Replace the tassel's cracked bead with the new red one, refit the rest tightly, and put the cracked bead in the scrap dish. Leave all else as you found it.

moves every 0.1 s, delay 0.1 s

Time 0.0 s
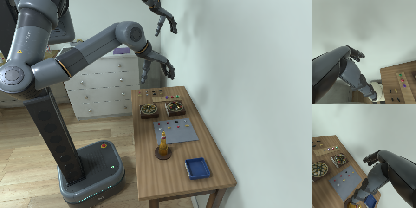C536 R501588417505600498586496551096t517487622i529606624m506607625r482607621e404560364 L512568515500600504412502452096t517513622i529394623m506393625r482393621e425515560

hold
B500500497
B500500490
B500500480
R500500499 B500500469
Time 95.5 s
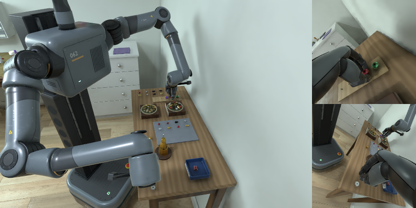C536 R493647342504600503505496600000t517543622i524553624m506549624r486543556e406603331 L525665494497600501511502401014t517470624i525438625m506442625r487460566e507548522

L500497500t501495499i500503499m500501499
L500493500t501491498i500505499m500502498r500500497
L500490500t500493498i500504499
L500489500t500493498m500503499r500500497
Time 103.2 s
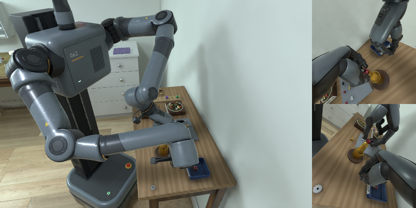C536 R520653359504600503505496600000t517543622i524553624m506549624r486543556e432602342 L506642389502600504400502501018t517472624i525435624m506439624r486457556e510542455

Lr500500506
Lm500497500r500501506
Lr500501505
hold
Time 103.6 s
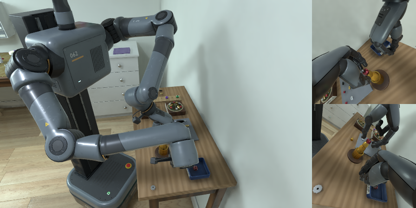C536 R520653359504600503505496600000t517543622i524553624m506549624r486543556e432602342 L506642389502600504400502501029t517476624i526431624m506430624r487459564e510542455

R494501496500503500500 L500493500r500501502
R484503487500508500500 L500481501
R475505480500512500500 L497472502
R470506477500515500500 L492468503500501500500
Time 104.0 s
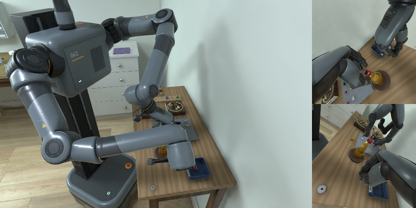C536 R515654355504600503513497599000t517543622i524553624m506549624r486543556e424605339 L506637389502600504400502501030t517476624i526431624m506430624r487460566e510537457

R471506478500515500500 L482480509500502500500
R475506481500513500500 L471502516500503500500
R480505485501510500500 L464518521500504500500
R485504488501507500500 L464525521500504500500
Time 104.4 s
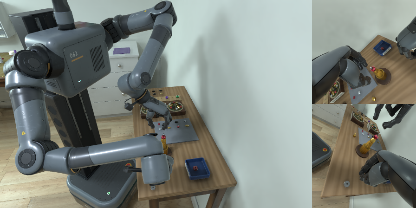C536 R503656346505600502533496594000t517543622i524553624m506549624r486543556e408609335 L496632394502600503400502504030t517476624i526431624m506430624r487460566e510535458

R491502492500505500500 L468527518500503500500
L475529515501503500500
R499500500 L482529511501503500500
L489527507500503501500
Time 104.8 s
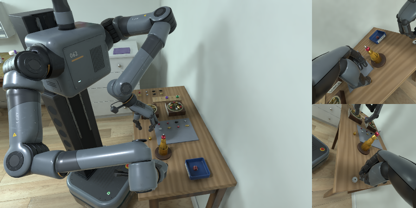C536 R500657343506600502539496592000t517543622i524553624m506549624r486543556e404609335 L484644402503600504401502510030t517476624i526431624m506430624r487460566e509541452

L495523504
L498517501500501500500
L499510500
L499504500500501500500
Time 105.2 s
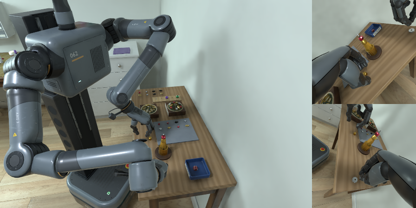C536 R500657343506600502539496592000t517543622i524553624m506549624r486543556e404609335 L482653404502600504401502512030t517476624i526431624m506430624r487460566e508547449

hold
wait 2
Rt502511496i500496498m500496498
Rt500497501i501510503m500492491r500500501
Rt500479504i503527504m500487474r500499503
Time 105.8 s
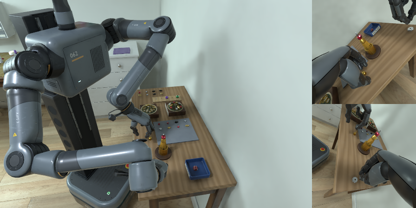C536 R500657343505600502538496592000t517543622i524553624m506549624r486543556e404609335 L482654404502600503401502513030t517476624i526431624m506430624r487460566e508547449

Rt500459503i504540502m500491459r500499505
Rt497458500i503538498m500499462r500499505
Rt501467497i503527496r500499506
Rt500477495i501516496r500499505
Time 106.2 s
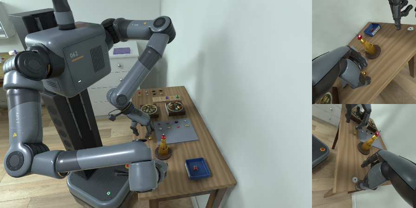C536 R500657343506600502538496592046t516504626i528594627m506540581r487541561e404609335 L482654404502600503401502513030t517476624i526431624m506430624r487460566e508547449

Rm500502497r500499504
Rm500502497
hold
Rr500500501
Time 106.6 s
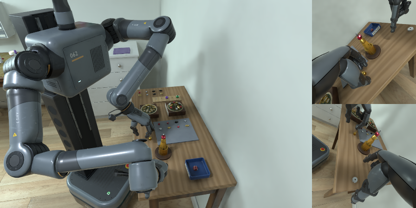C536 R500657343505600502538496592071t517487622i529606624m506544575r487540566e404609335 L482654404502600503401502513030t517476624i526431624m506430624r487460566e508547449

hold
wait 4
R500502499t500507502i499495501
R500505499t500514502i499488501
R501506500t500517499i498484500
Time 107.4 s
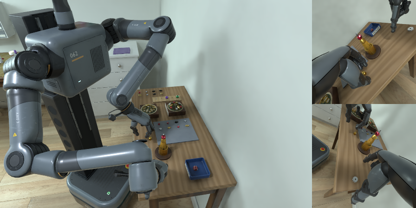C536 R500658343505600502539496592063t517492623i528600625m506544575r487540567e405609335 L482654404502600503401502513030t517476624i526431624m506430624r487460566e508547449

R500506500t501514495i499487496
R500505500t500512489i499487489
R500506500t500512486i499488485
R500506500t500511489i499489488
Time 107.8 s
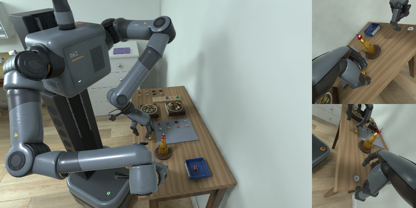C536 R500661343505600502538496592034t517511614i527580615m506544575r487540567e405610336 L482654404502600503401502513030t517476624i526431624m506430624r487460566e508547449

R500505500t500511494i499490494
R500505501t500505499i500500499
R500506501t500503499i500497499m500500499r500500499
R500507500i500498500m500500501r500500499
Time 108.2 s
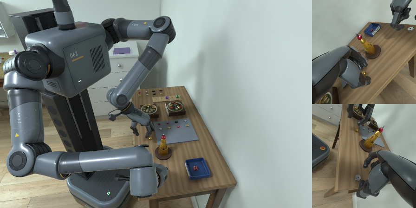C536 R500663343505600502538496592022t517520608i526574609m506544575r487540567e405610336 L482654404502600503401502513030t517476624i526431624m506430624r487460566e508547449

R500507500t500502499i499495500r500501500
R500508500t500503500m500500501r500500501
R500508500t500501500
R500507500t501504499i500496498m500500497r500500498
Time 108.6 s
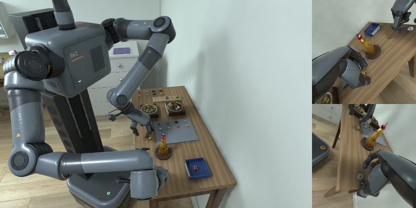C536 R500667343505600502538496592017t517523607i526569609m506544575r487540567e405611337 L482654404502600503401502513030t517476624i526431624m506430624r487460566e508547449

R500507500t500500501i500499500m500500499r500500499
R500506500t500502499i500497499m500500499
R500504501t500500501i500501501m500500501r500500501
R500503501m500500501
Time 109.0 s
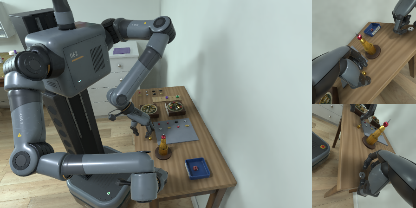C536 R500669343505600502538496592014t518525607i526567608m506544574r487540566e406612338 L482654404502600503401502513030t517476624i526431624m506430624r487460566e508547449

R499503500
hold
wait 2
Rt500505499i500495500
hold
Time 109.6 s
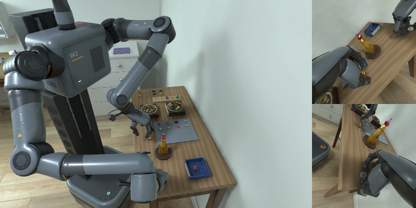C536 R500670343505600502538496592015t518524608i526568609m506544575r487541566e405612338 L482654404502600503401502513030t517476624i526431624m506430624r487460566e508547449

Rt500505500
Ri500495500
Ri500495500
Rt500501500
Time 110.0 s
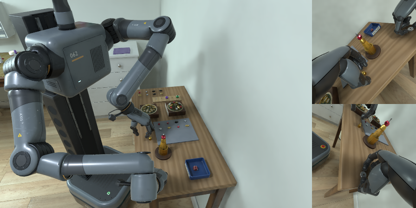C536 R500670343505600502538496592006t518530608i525562609m506544575r487541566e405612338 L482654404502600503401502513030t517476624i526431624m506430624r487460566e508547449

Rt500502500i500495500
Rt500499499i500499499
Rt500502498i500498498m500500498r500500498
Ri500498498m500500497r500500497
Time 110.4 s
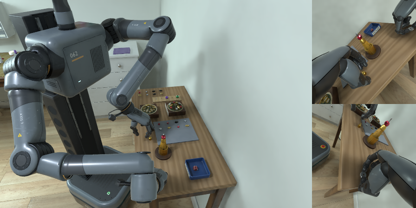C536 R500670343506600502538496592005t517529608i525559609m506544575r487541566e405612338 L482654404502600503401502513030t517476624i526431624m506430624r487460566e508547449

Rt500504499i500497499
Rm500500497r500500497
Rm500500497r500500497
Ri500497499m500500497
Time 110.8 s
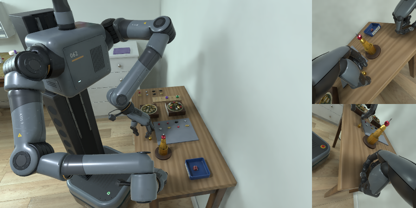C536 R500670343506600502538496592004t517531607i525558608m506544571r487541563e405612338 L482654404502600503401502513030t517476624i526431624m506430624r487460566e508547449

Rt501503499i500496499m500500497r500500497
Rm500500497
Rt501504499m500500497r500501498
hold
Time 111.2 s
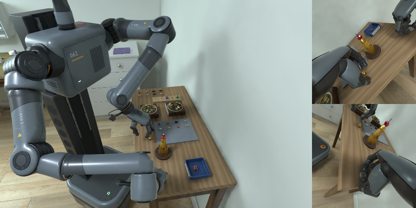C536 R500670343506600502538496592003t517531607i525558609m506544567r487541560e405612338 L482654404502600503401502513030t517476624i526431624m506430624r487460566e508547449

hold
hold
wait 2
R500498500
R500494500
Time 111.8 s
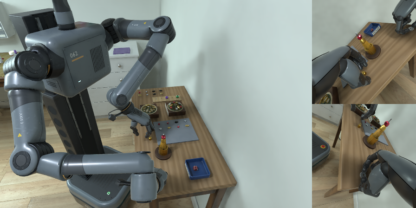C536 R500670343505600502538496592003t517531607i525558609m506544566r487542559e405612338 L482654404502600503401502513030t517476624i526431624m506430624r487460566e508547449

R500491500
R500490500
R500490500
R500491500
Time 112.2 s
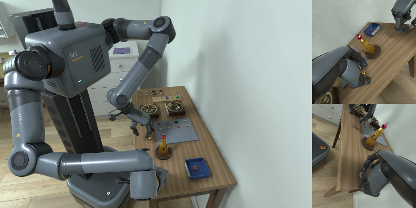C536 R500666343505600502538496592003t517531607i525558609m506544566r487542559e405611337 L482654404502600503401502513030t517476624i526431624m506430624r487460566e508547449

hold
R500498500
hold
hold
R501492504
